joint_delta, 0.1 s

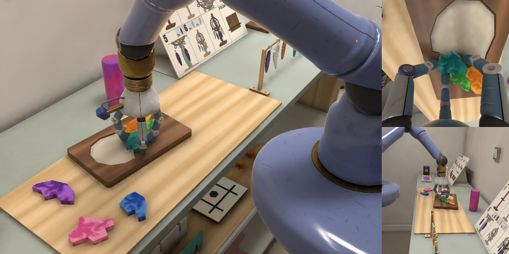R joints -48 50 -47 108 52 45 17, 502 97 46, 2 0 -100, 71 -70 1, 43, tips 0 -25 146, 40 23 147, -16 9 147. Torso joints 530. Base. Camera -28 638 640, 47 -65 -60, -81 -59 0

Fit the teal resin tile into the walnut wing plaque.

R500499500500500500500485t500497499i501501500m499501499
